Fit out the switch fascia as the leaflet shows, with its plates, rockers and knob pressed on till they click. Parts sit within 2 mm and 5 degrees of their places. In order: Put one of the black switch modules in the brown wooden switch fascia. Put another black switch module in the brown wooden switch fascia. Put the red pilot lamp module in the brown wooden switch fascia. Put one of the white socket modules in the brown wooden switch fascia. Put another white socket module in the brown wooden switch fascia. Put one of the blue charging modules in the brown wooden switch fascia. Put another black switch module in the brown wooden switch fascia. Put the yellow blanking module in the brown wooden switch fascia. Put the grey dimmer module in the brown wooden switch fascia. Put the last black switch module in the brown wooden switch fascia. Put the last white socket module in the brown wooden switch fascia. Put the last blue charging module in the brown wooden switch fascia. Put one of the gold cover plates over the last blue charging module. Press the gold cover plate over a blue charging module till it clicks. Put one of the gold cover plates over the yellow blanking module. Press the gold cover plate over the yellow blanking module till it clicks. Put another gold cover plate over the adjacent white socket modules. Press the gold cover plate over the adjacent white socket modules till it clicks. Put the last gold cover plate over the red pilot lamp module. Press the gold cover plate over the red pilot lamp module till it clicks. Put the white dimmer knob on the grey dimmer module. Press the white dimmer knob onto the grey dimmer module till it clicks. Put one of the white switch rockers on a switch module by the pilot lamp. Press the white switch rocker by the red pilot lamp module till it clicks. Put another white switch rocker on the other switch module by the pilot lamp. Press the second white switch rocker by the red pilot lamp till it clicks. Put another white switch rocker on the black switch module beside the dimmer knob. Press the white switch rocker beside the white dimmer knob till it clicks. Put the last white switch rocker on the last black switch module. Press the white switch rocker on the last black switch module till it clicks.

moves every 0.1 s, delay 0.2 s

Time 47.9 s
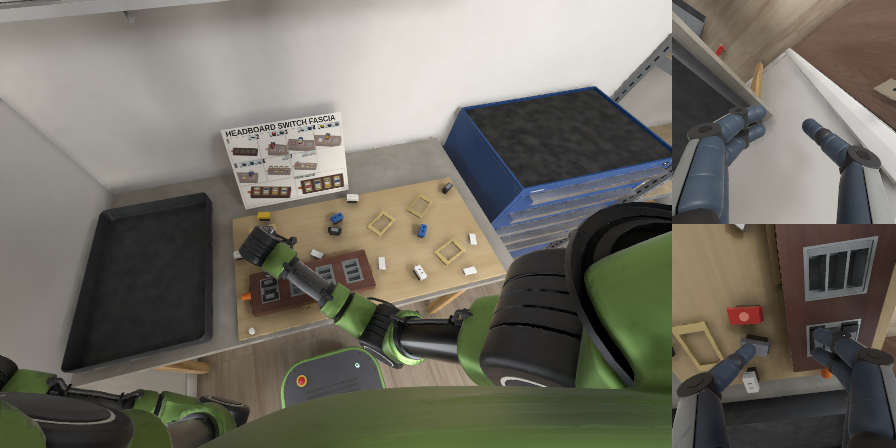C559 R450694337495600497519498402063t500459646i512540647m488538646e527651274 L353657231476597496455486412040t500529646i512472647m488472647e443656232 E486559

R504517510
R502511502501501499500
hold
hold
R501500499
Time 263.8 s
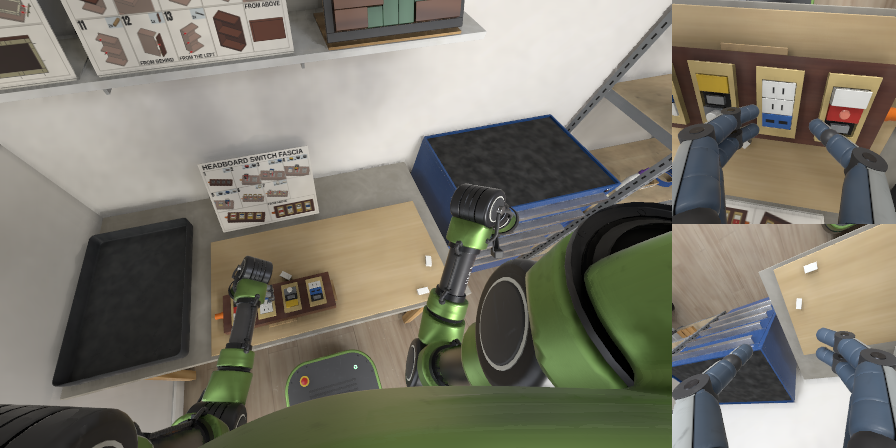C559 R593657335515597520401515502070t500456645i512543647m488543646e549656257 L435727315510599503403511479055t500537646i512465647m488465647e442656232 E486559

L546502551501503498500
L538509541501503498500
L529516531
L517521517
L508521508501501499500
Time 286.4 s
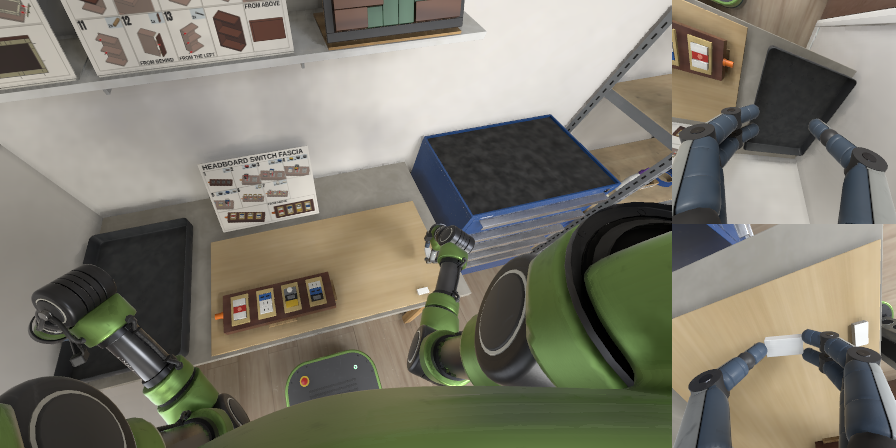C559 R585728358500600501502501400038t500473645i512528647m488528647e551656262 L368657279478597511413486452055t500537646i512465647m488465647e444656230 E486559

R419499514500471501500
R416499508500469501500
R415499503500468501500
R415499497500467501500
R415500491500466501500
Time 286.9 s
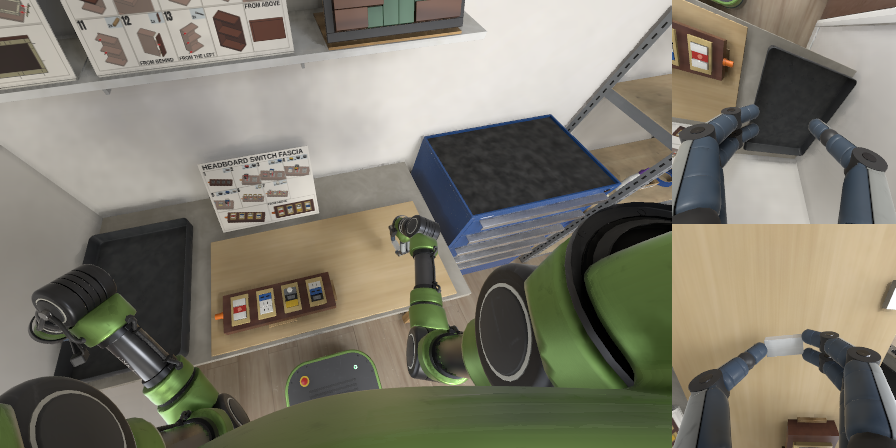C559 R553726364501600500541500409038t500473645i512528647m488528647e550656263 L368657279478597511413486452055t500537646i512465647m488465647e444656230 E486559

R416500485500465501500
R417500480500464501500
R419500475500465502500
R420500470500465502500
R423499464500466501500
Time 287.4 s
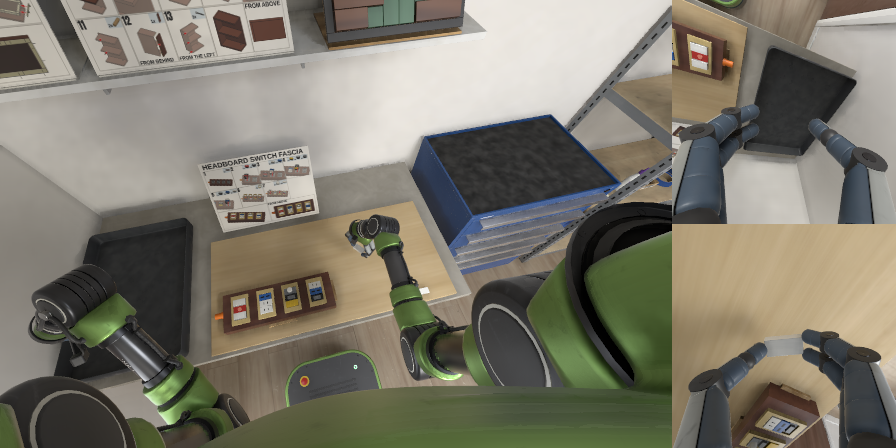C559 R518726360501600500580499440038t500473645i512528647m488528647e548655265 L368657279478597511413486452055t500537646i512465647m488465647e444656230 E486559

R425499459500466501500
R428500453499468501500
R431500449499469501500
R436500444499471501500
R440500442499474501500
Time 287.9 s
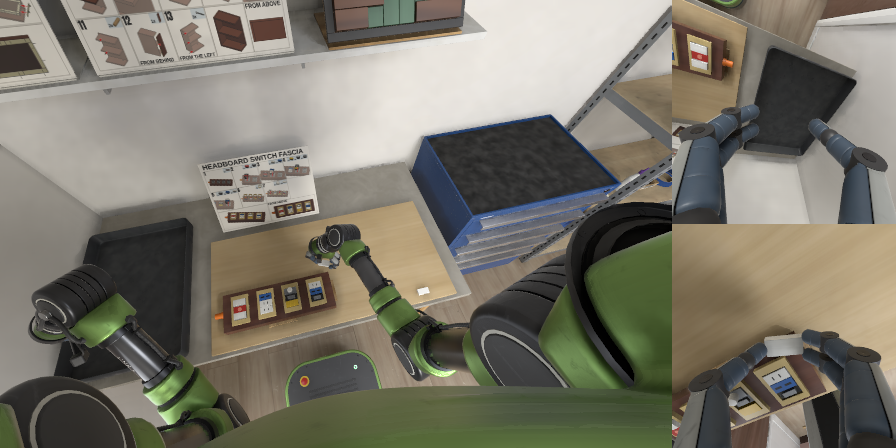C559 R485726344501600501599499485038t500473645i512528647m488528647e545655267 L368657279478597511413486452055t500537646i512465647m488465647e444656230 E486559

R449501444499478501500
R458502450499483501500
R471507462499488501500
R482511475499493501500
R492510487
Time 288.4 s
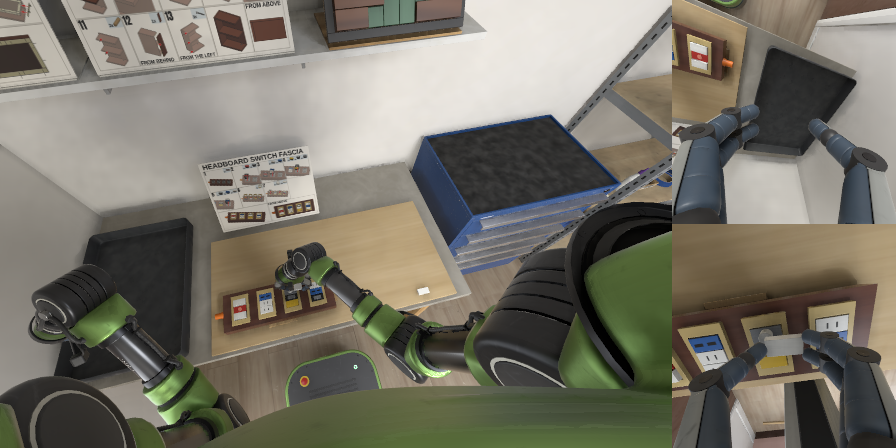C559 R463727322501600501598499519038t500473645i512528647m488527647e541655266 L368657279478597511413486452055t500537646i512465647m488465647e444656230 E486559

hold
R500501498500499501500
hold
hold
hold
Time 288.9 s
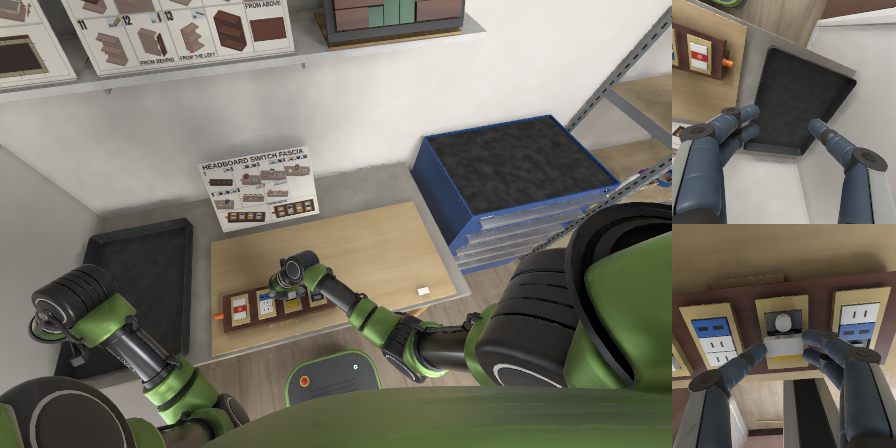C559 R459730317500600500597500523038t500473645i512528647m488527647e540655266 L368657279478597511413486452055t500537646i512465647m488465647e444656230 E486559

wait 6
R501502500501501501500
R502505500502502501500
R502507500502502501500
R502507499
R502506499
R501506499
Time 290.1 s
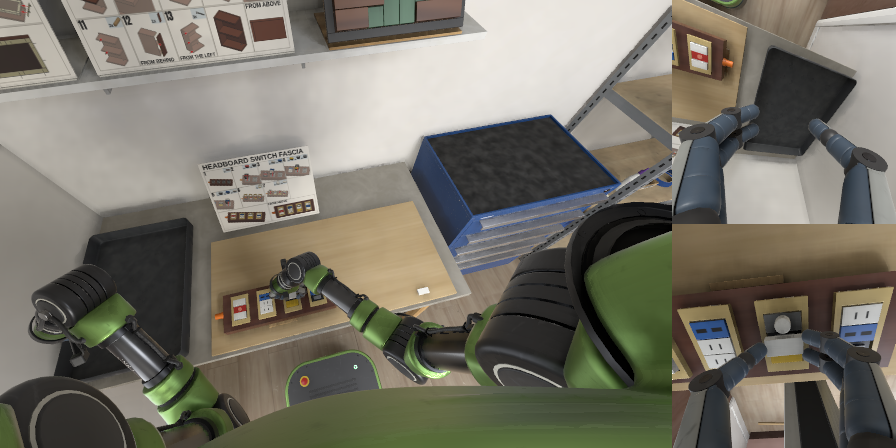C559 R459731318499600501598500522038t500473645i512528647m488528647e540655266 L368657279478597511413486452055t500537646i512465647m488465647e444656230 E486559

hold
hold
hold
hold
hold
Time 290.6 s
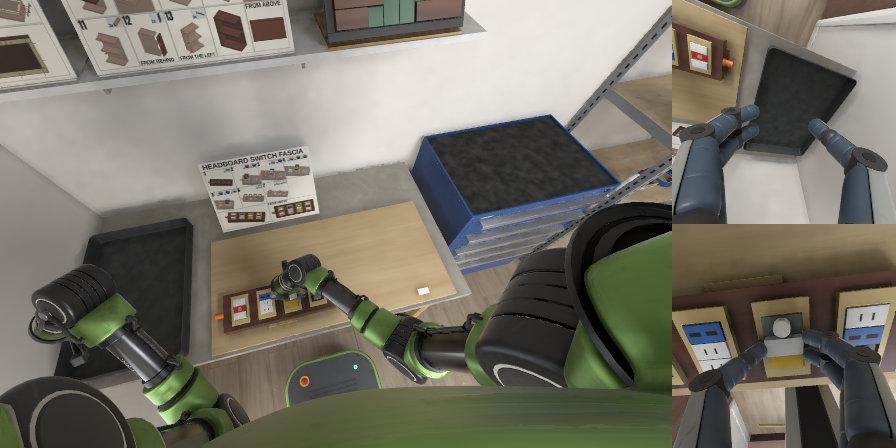C559 R459733318499600502598500522038t500473645i512528647m488528647e540655266 L368657279478597511413486452055t500537646i512465647m488465647e444656230 E486559

hold
R502499499
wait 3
Rt500504499i500496499m500496499
Rt500501500i500499500m500499500
Rt500499500i500501500m500501500
Rt500498500i500502500m500502500
Rt500497500i500504500m500504500
Rt500496500i500505500m500505500
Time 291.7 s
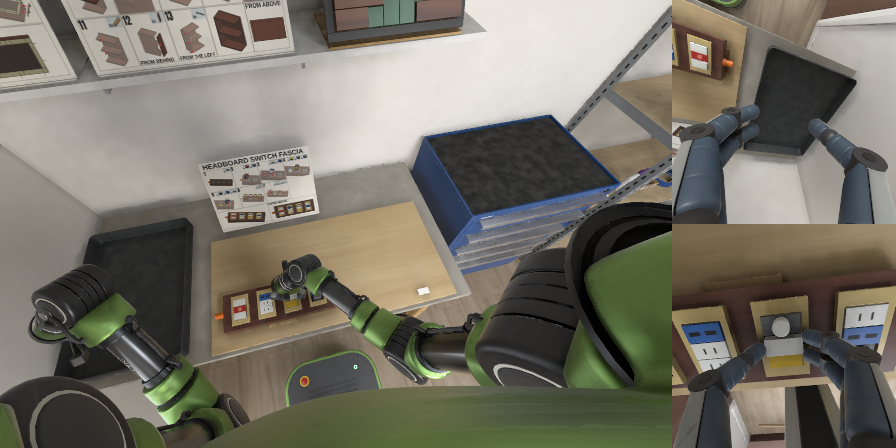C559 R460733317499600502598500522040t500471646i512529647m488528647e541655266 L368657279478597511413486452055t500537646i512465647m488465647e444656230 E486559

Rt500493500i500506500m500506500
hold
hold
hold
hold
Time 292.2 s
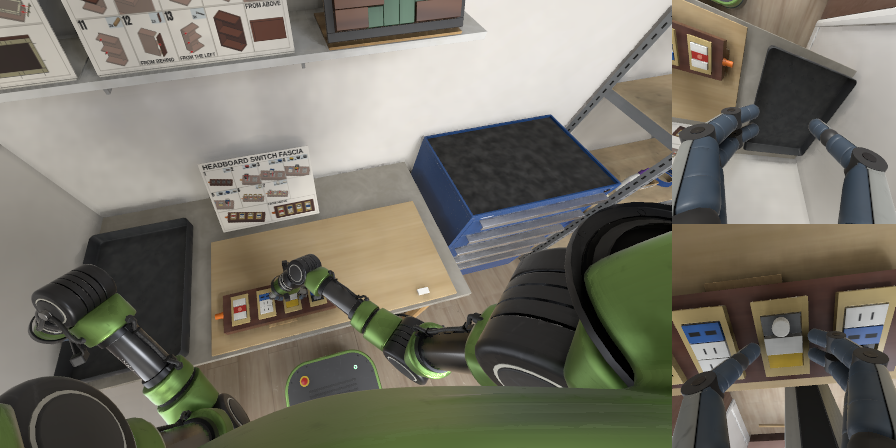C559 R460733317499600502598500522053t500464646i512535647m488535647e541655266 L368657279478597511413486452055t500537646i512465647m488465647e444656230 E486559

R501494499
R502490500500500499500
R506488501500500498500
R510490502500500496500
R517493504500499494500
R521497505501499493500
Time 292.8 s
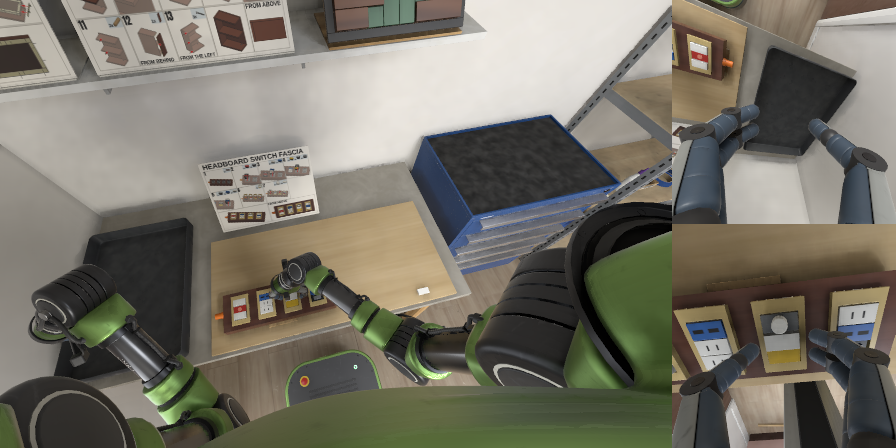C559 R460731318501600502598499522055t500463646i512535647m488535647e541655265 L368657279478597511413486452055t500537646i512465647m488465647e444656230 E486559

R521500505501499494500
R517503504500499495500
R510505502
R505506501
R502506500
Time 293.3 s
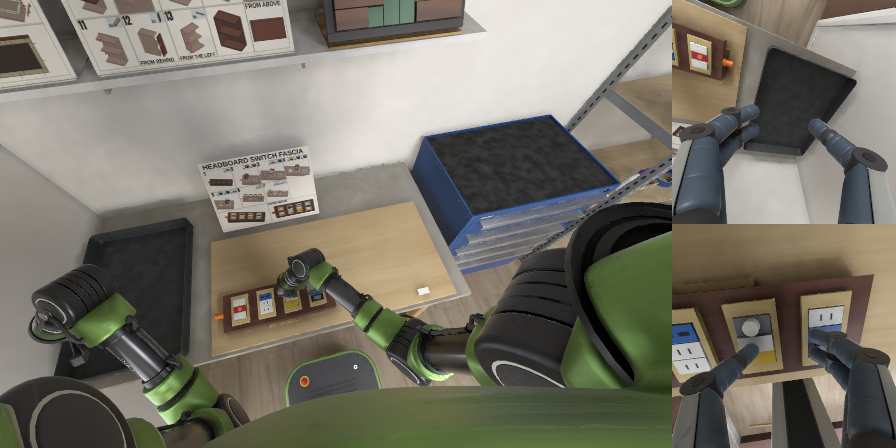C559 R468730320509600502597491523055t500463646i512535647m488535647e542655265 L368657279478597511413486452055t500537646i512465647m488465647e444656230 E486559

R501506500
hold
hold
hold
R504496501
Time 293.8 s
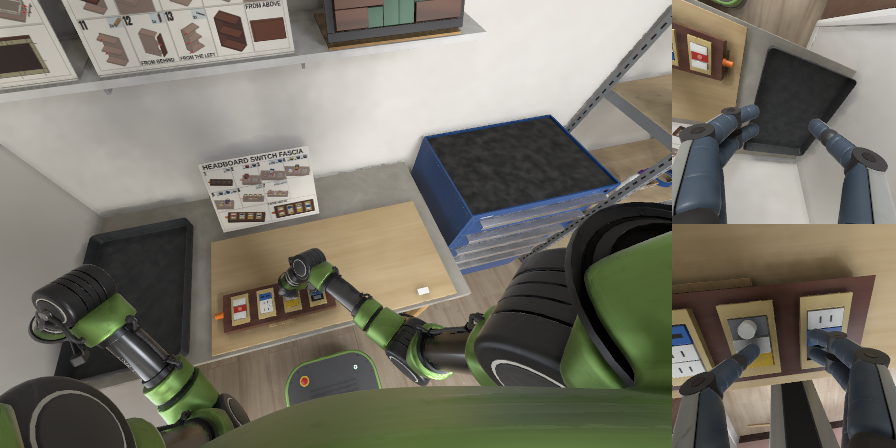C559 R468731320508600502597491524054t500465645i512535647m488535647e542655266 L368657280478597511413486452055t500537646i512465647m488465647e444656231 E486559

R507488503t500498501
R518484512501500500500
R530485521502500501500
R547491530503500502500t500501500
R560495535503501503500
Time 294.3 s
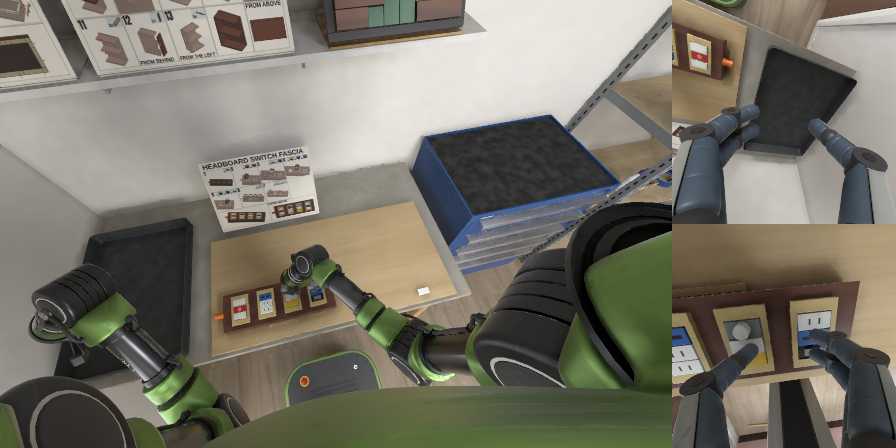C559 R472728322509600502597491523056t500463646i512535647m488535647e543655264 L368657279478597511413486452055t500537646i512465647m488465647e444656230 E486559

R570498536503501503500
R576500534503500503500
R579500529503500502500
R581500524503500501500
R582500517
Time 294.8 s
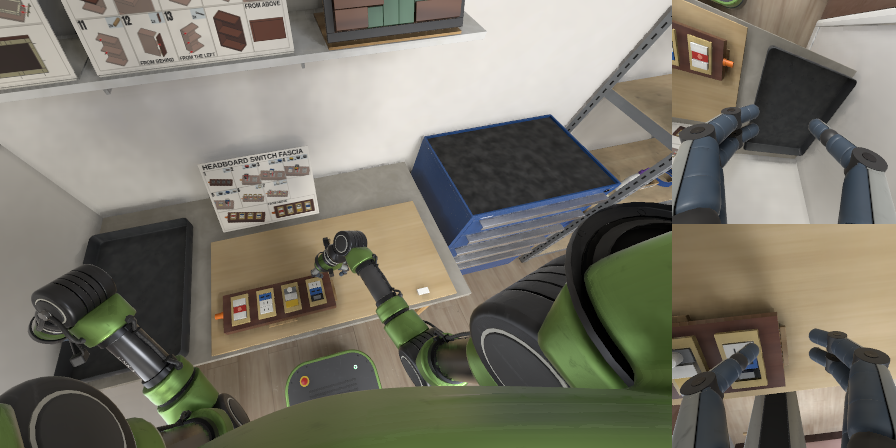C559 R498727337504600506597495523055t500463646i512535647m488535647e548656261 L368657279478597511413486452055t500537646i512465647m488465647e444656230 E486559

R583499511502500500500
R584500503
R584500497500501499500
R584500490498501499500
R583500484
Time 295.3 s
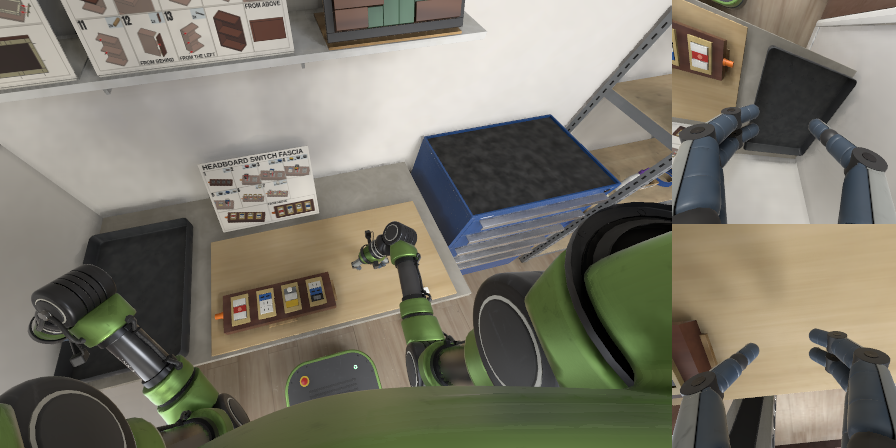C559 R533727343502600509597496522055t500463646i512535647m488535647e550656257 L368657279478597511413486452055t500537646i512465647m488465647e444656230 E486559

R581500476497500499500
R578500470496500499500
R569500467495500500500
R558503467
R542514473496500500500
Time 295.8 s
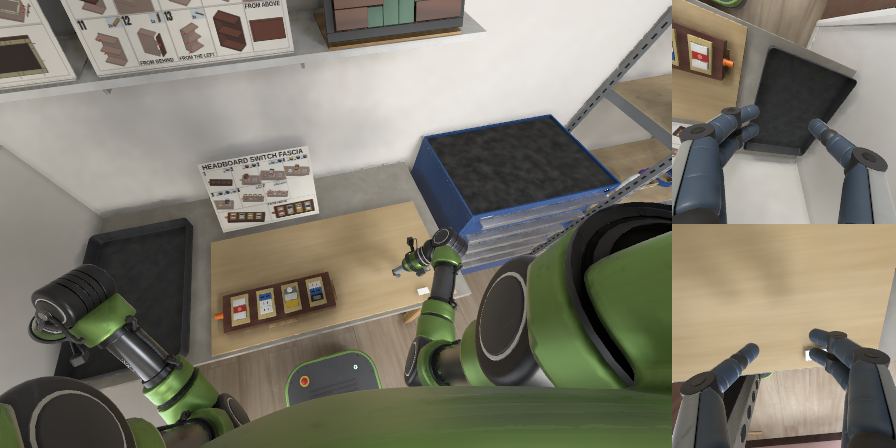C559 R567727334501600506598497522055t500463646i512535647m488535647e549656257 L368657279478597511413486452055t500537646i512465647m488465647e444656230 E486559

R528526481496500500500
R515531489
R507529495498500500500
R502519498
hold
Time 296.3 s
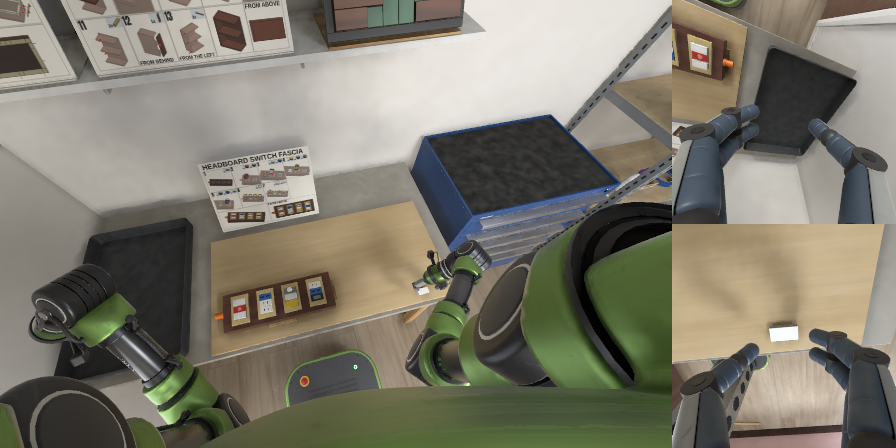C559 R581735326500600501598500522055t500463646i512535647m488535647e551656260 L368657279478597511413486452055t500537646i512465647m488465647e443656230 E486559

hold
hold
hold
hold
hold
hold
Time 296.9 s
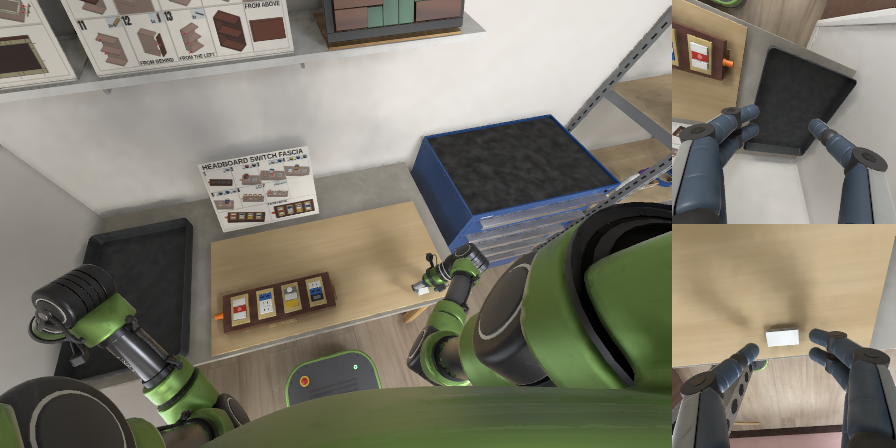C559 R581738325500600500598500522055t500463646i512535647m488535647e552656262 L368657279478597511413486452055t500537646i512465647m488465647e444656230 E486559

R500500499
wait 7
R499506499
R498512498
R499516498
R500515499500500500500
R500511499
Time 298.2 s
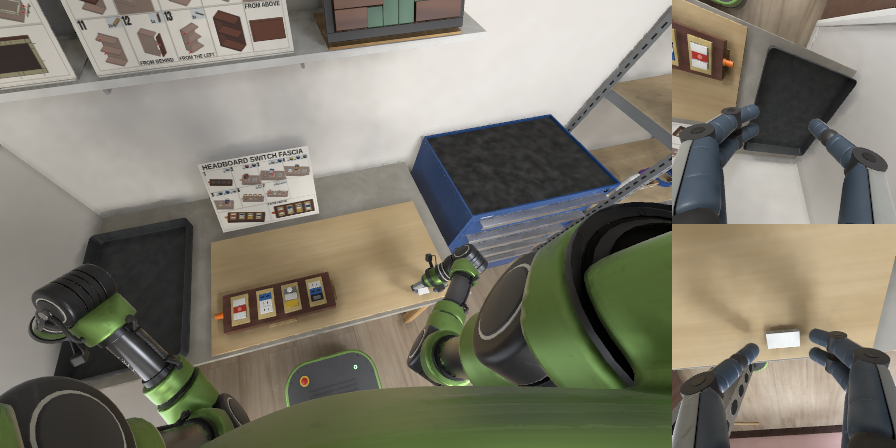C559 R581740325500600500598500522055t500463646i512535647m488535647e552656262 L368657279478597511413486452055t500537646i512465647m488465647e443656230 E486559

hold
hold
hold
hold
hold
Rt500505500i500495500m500495500
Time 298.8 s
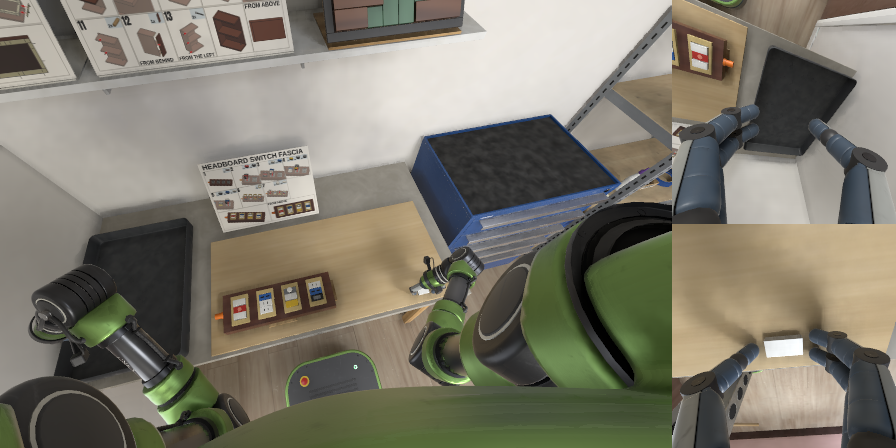C559 R581745325500600500598500522055t500463646i512535647m488535647e553655263 L368657279478597511413486452055t500537646i512465647m488465647e444656230 E486559

hold
Rt500505500i500495500m500495500
Rt500506500i500495500m500495500
Rt500506500i500495500m500495500
Rt500506500i500495500m500495500
Rt500503500i500495500m500495500
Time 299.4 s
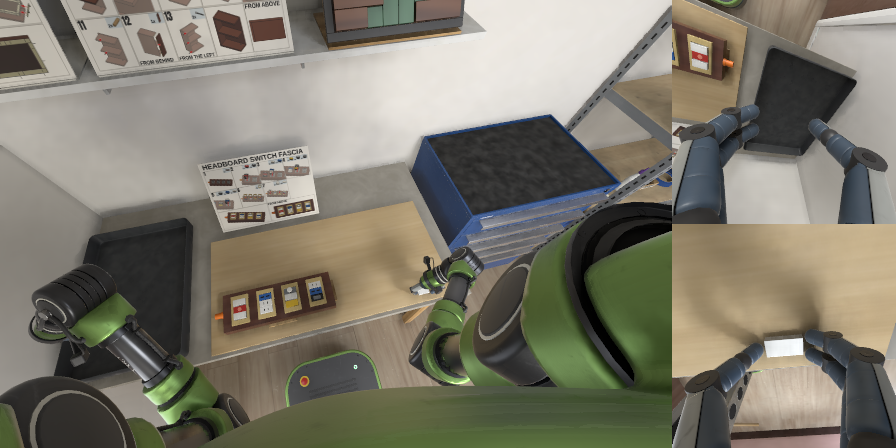C559 R581745325500600500598500522044t500469646i512530647m488530647e553655263 L368657279478597511413486452055t500537646i512465647m488465647e443656230 E486559

Rt500503499i500498500m500498500
Rt500507498i500496499m500496499
hold
R500499499t500508498i500495499m500495499
R500492499
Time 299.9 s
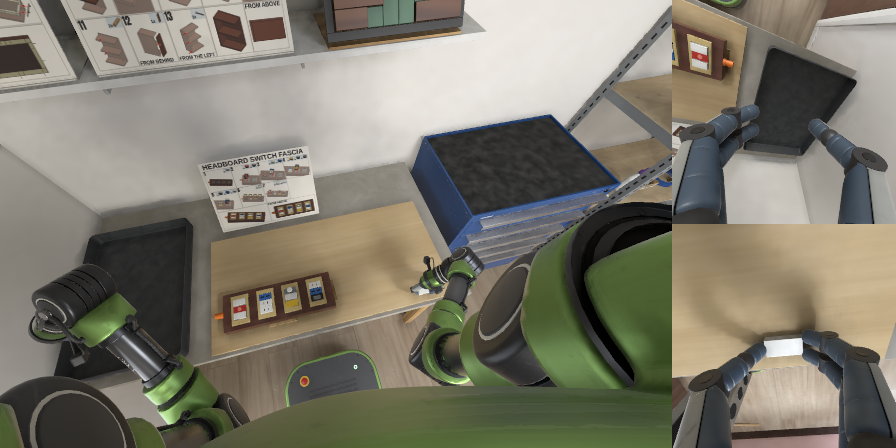C559 R581745325500600500598500522038t500472646i512527647m488527647e553655263 L368657279478597511413486452055t500537646i512465647m488465647e444656230 E486559

R500483499
R499469500501500500500
R498459500
R492458504502500499500
R483464508502500499500
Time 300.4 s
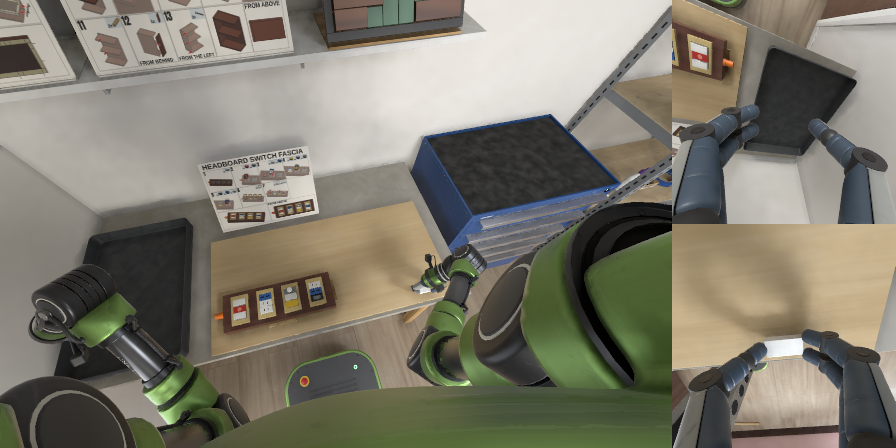C559 R581738325500600501598500522038t500473645i512528647m488528647e552656262 L368657279478597511413486452055t500537646i512465647m488465647e443656230 E486559

R470476515503500499500
R456488520503500500500
R443496523503499501500
R433499522504499502500
R426499518
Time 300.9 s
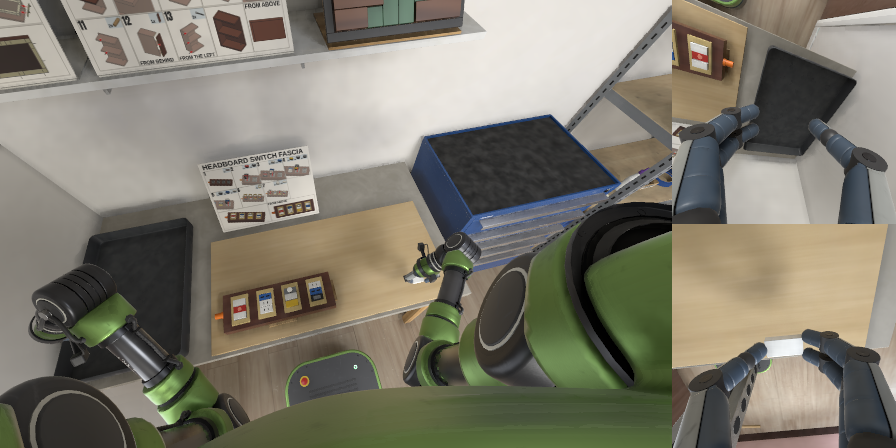C559 R570727331502600504598498522038t500473645i512528647m488528647e549656257 L368657279478597511413486452055t500537646i512465647m488465647e443656230 E486559

R422499512503500503500
R421499506
R421500499501500503500
R421500493500500503500
R422500487499499503500
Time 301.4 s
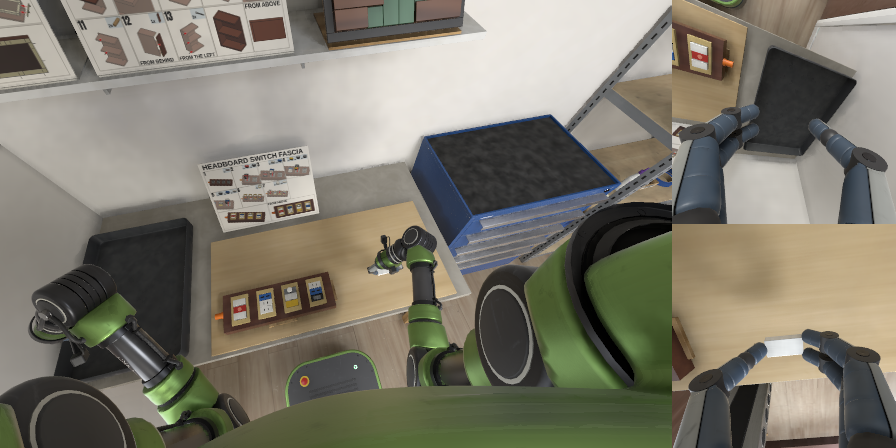C559 R538726338500600507597498522038t500473645i512528647m488528647e549656253 L368657279478597511413486452055t500537646i512465647m488465647e444656230 E486559

R423499480498499502500
R425500474497500502500
R428500468497500501500
R432500464497500500500
R441500464497500500500
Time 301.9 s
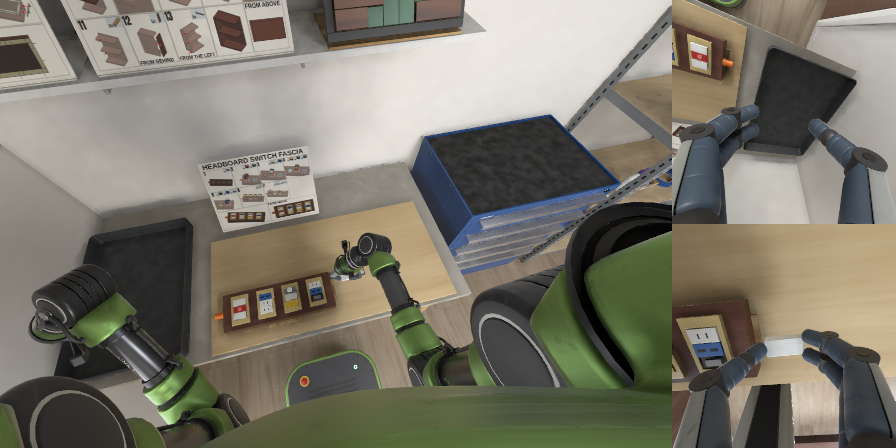C559 R505726331499600504597500523038t500473645i512528647m488528647e551656253 L368657279478597511413486452055t500537646i512465647m488465647e444656230 E486559

R452502467497500500500
R467508476498500500500
R480512485
R491510493499500500500
hold
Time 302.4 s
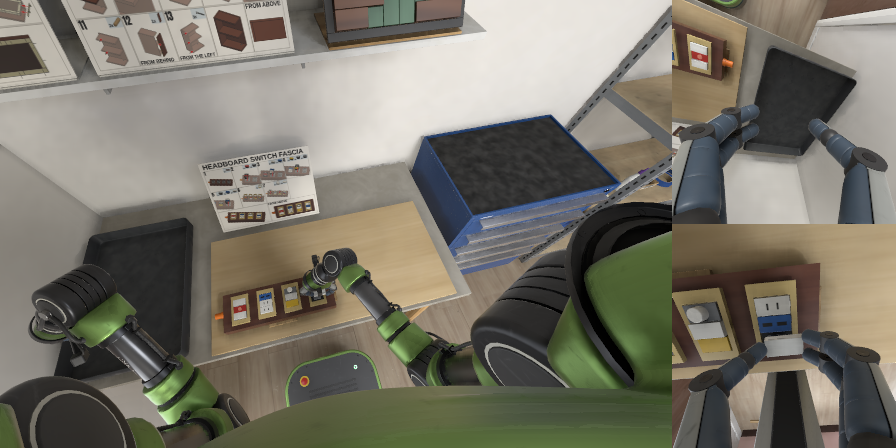C559 R484728319500600501597500523038t500473645i512528647m488528647e552656255 L368657279478597511413486452055t500537646i512465647m488465647e444656230 E486559

Rt500506499
hold
hold
R501500499
hold
R501500499
R501500499
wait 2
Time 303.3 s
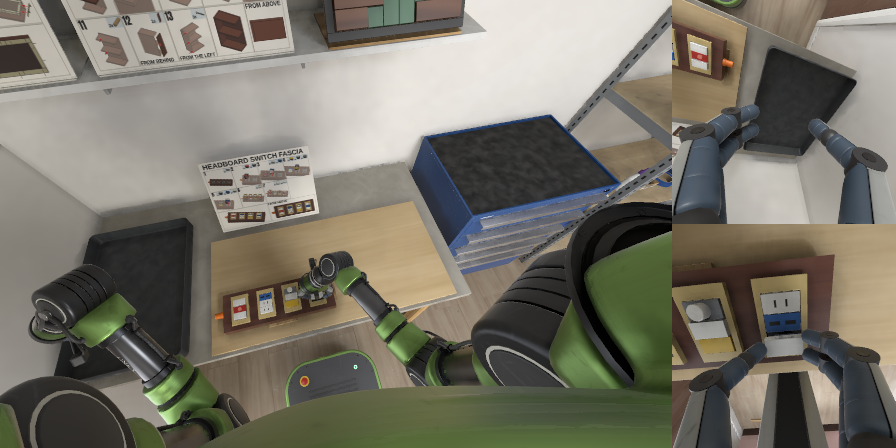C559 R482730318500600500597500523038t500473646i512528647m488528647e552656255 L368657279478597511413486452055t500537646i512465647m488465647e444656230 E486559

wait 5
R501502498501500500500
R501504497502501500500
R501506497502501500500
R501507498502501500500
R501506499
R501506499
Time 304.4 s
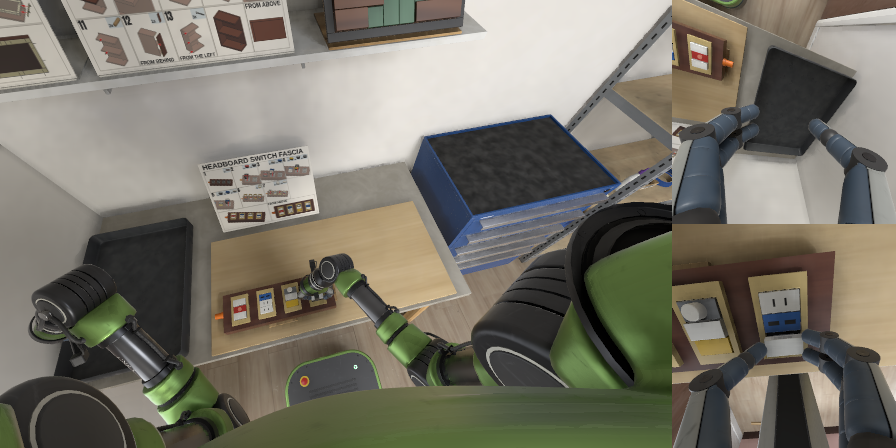C559 R483732317500600502597499522038t500473646i512528647m488528647e552656255 L368657279478597511413486452055t500537646i512465647m488465647e444656230 E486559

hold
hold
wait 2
Rt500503499i500497499m500497499
Rt500499500i500499500m500499500
Rt500498500i500502500m500502500
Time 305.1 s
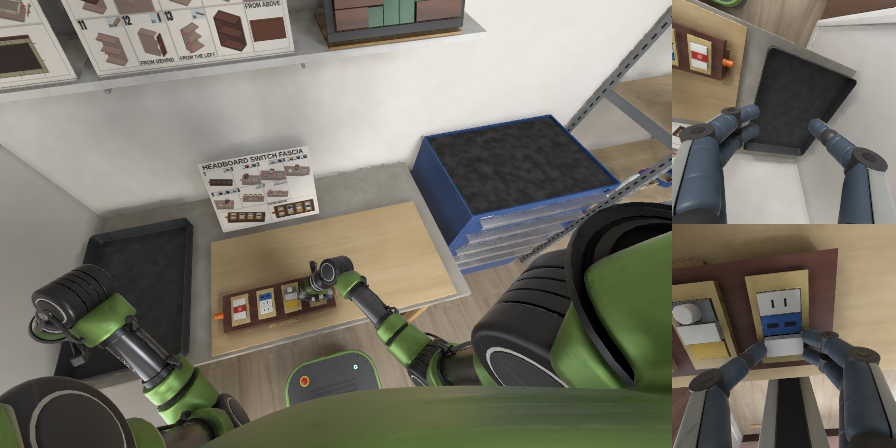C559 R483733317500600502598499522038t500472646i512528647m488528647e552656255 L368657279478597511413486452055t500537646i512465647m488465647e444656230 E486559

Rt500498500i500503500m500503500
Rt500497500i500505500m500505500
Rt500493500i500507500m500507500
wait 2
Ri500501500
hold
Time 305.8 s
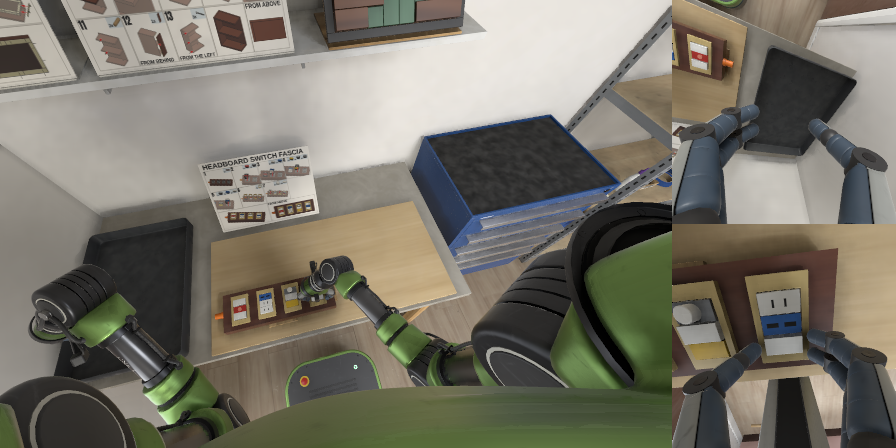C559 R483733317500600502598499522052t500465646i512534647m488534647e552656255 L368657279478597511413486452055t500537646i512465647m488465647e444656230 E486559

R501497499
R501491499500500499500
R503488500500500498500
R506488501500500497500
R513492503500499496500
R519495505500499494500
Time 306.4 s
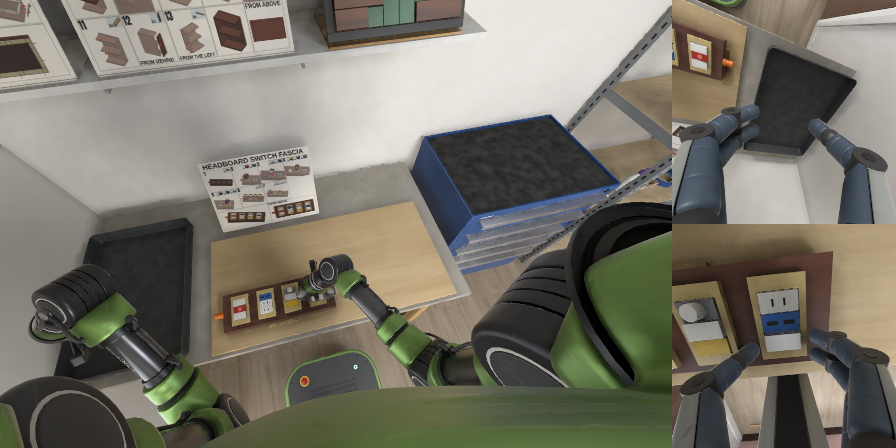C559 R483731317502600502598498522055t500464646i512535647m488536647e552656254 L368657279478597511413486452055t500537646i512465647m488465647e444656230 E486559

R522499505500499494500
R520502505500500495500
R514504503500500497500
R508505501
R503506499
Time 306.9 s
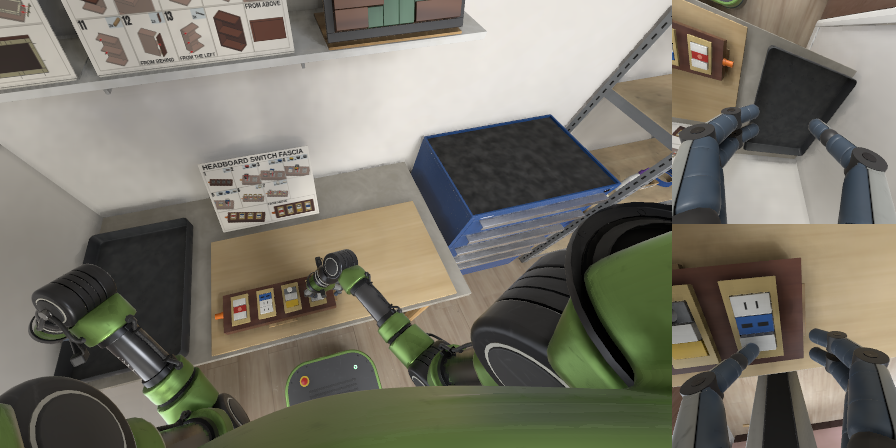C559 R490730319509600502597491523055t500464646i512535647m488536647e553656254 L368657279478597511413486452055t500537646i512465647m488465647e444656230 E486559

R501506499
R501505499
hold
hold
R502496500t500495501i500504500m500504500
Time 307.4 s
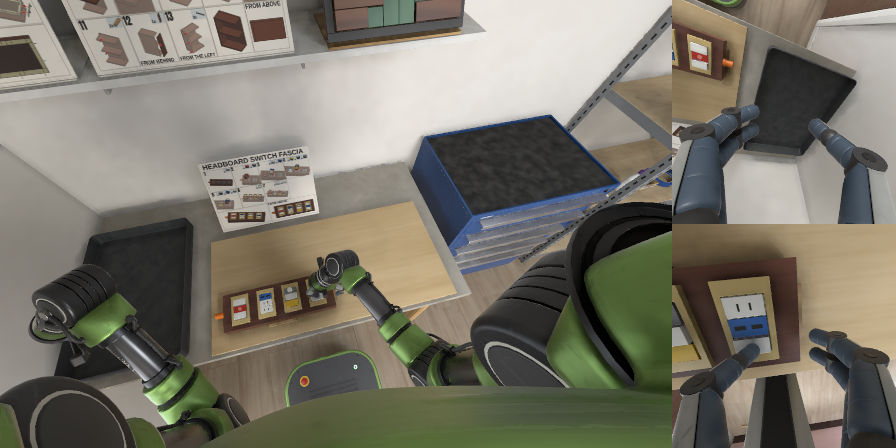C559 R491731320509600502597491523054t500464645i512535647m488536647e552656254 L368657279478597511413486452055t500537646i512465647m488465647e444656231 E486559

R504487502t500484500i500512500m500512500
R512475509501503500500t500477500i500517500m500517500
R522465517501507501500t500485499
R536461526502512502500t500495499
R546458532502515503500t500501500
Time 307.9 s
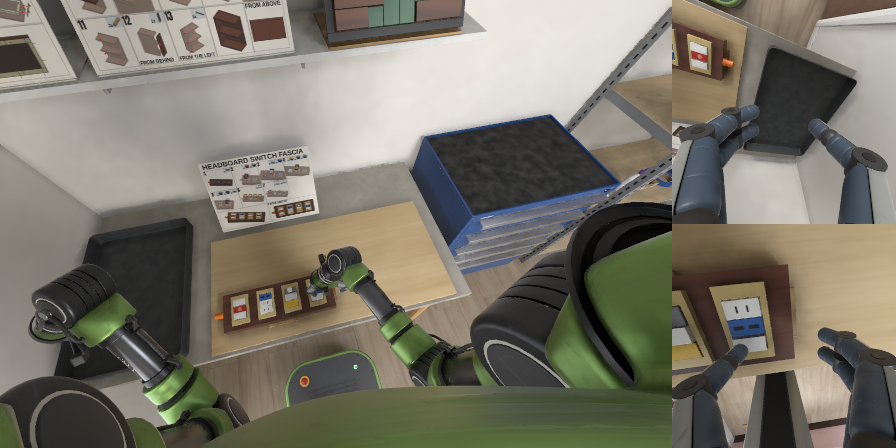C559 R494726321509600502597491521084t500447646i512548647m488548647e553656253 L368657279478597511413486452055t500537646i512465647m488465647e444656230 E486559

R554458535503518503500
R558458533504521504500
R560458530504523504500
R562457526505524503500
R564457521505525503500
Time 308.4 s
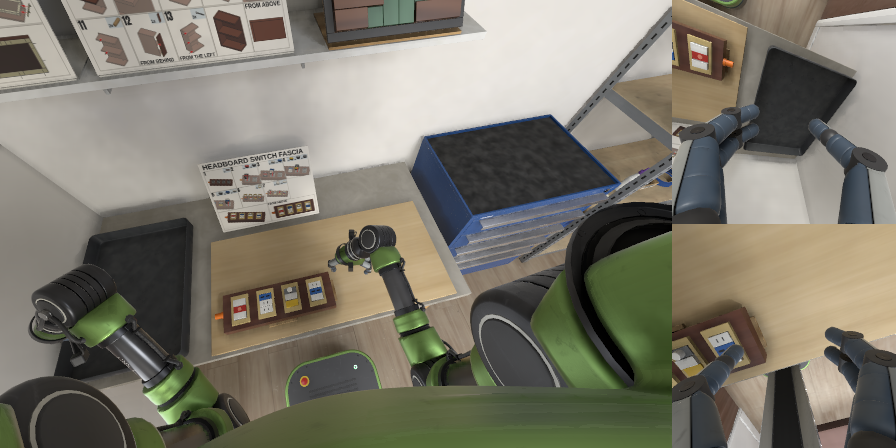C559 R514709335504600504600496497090t500446646i512553647m488553647e552655249 L368657279478597511413486452055t500537646i512465647m488465647e444656230 E486559

R566457517505526503500
R567458512506526503500
R567458508506526502500
R567458504506526501500
R568458500506526501500
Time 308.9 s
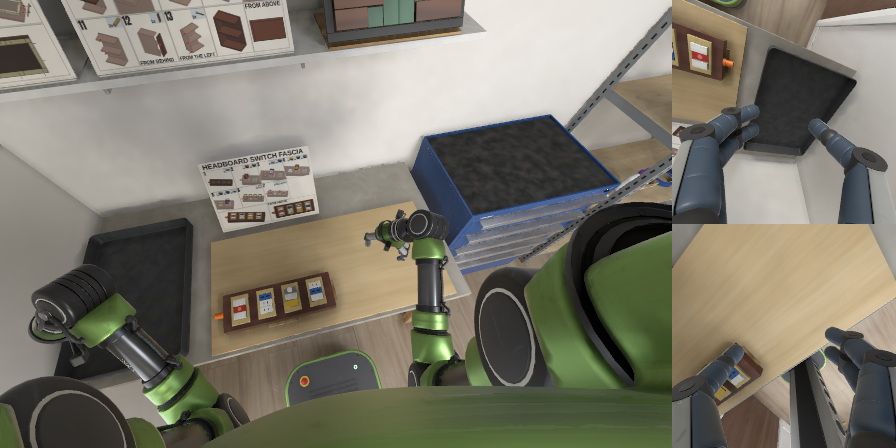C559 R541691343500599511592504461090t500446646i512553647m488553647e549655247 L368657279478597511413486452055t500537646i512465647m488465647e444656230 E486559

R568458495506525501500
R568458491506524500500
R566458486506522500500
R565458483505521499500
R558462481504518499500
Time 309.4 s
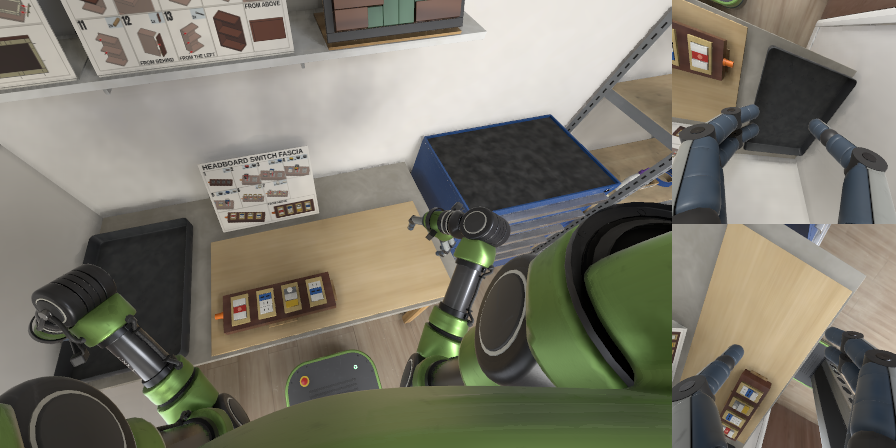C559 R569673342503598519572511431090t500446646i512553647m488553647e545655248 L368657279478597511413486452055t500537646i512465647m488465647e444656230 E486559

R551467481503514499500
R539474484502509499500
R528481487501506499500
R516489492
hold
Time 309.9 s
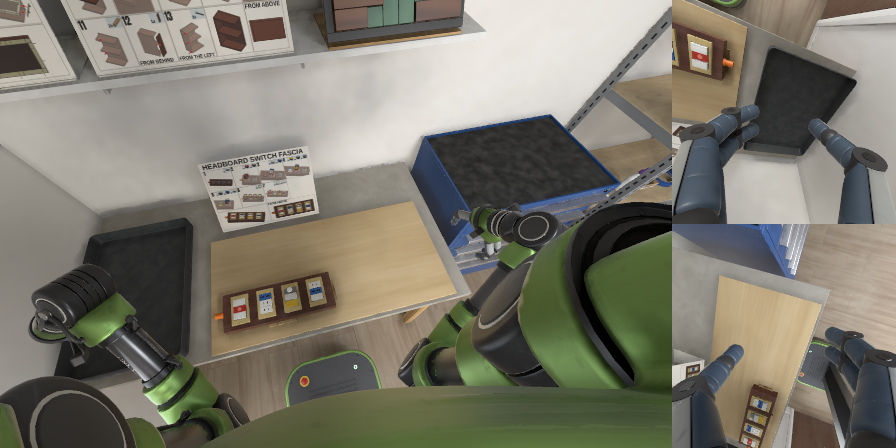C559 R591659336508597523555515418090t500446646i512553647m488553647e547656255 L368657279478597511413486452055t500537646i512465647m488465647e443656230 E486559

hold
hold
hold
hold
hold
